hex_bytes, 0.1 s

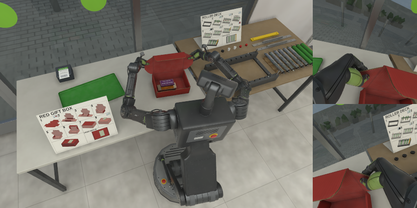R 278 1110 1177, -78 62 7, 17 11 98, 0, tips 16 39 124, 22 50 125, 6 51 125, -12 50 121, -27 49 109. L -44 1112 1112, 69 62 38, 56 -11 -82, 0, tips 15 -38 124, 21 -50 125, 3 -51 124, -13 -52 122, -27 -50 110. Base. Camera 1319, 2 83 55, 100 -2 0

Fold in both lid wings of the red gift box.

8007CC80272182189FFFF8008008008008008008008008008008008008008008007F882F80A8D3820761FFF800800800800800800800800800800800800800800800800800800
